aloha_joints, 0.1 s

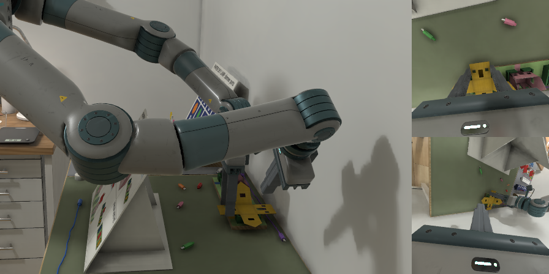R joints 52 38 -32 63 -90 98 -172, 690 -318 1021, -4 65 -76, -5 76 65, 0. L joints 76 0 -111 56 -90 65 -123, 675 -33 846, 0 0 -100, 2 100 0, 57. Torso joints 851. Base. Camera 393 -1230 1412, 17 94 -29, 99 -16 5
[1.324, 0.008, -1.931, 0.976, -1.579, 1.131, -2.148, 0.44, 0.908, 0.668, -0.557, 1.106, -1.568, 1.702, -2.993, 0.00, 0.851, 0.000, 0.000, 0.000]

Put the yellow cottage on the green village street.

[1.324, 0.006, -1.931, 0.974, -1.577, 1.133, -2.149, 0.56, 0.908, 0.668, -0.557, 1.106, -1.568, 1.702, -2.993, 0.00, 0.851, 0.000, 0.000, 0.000]
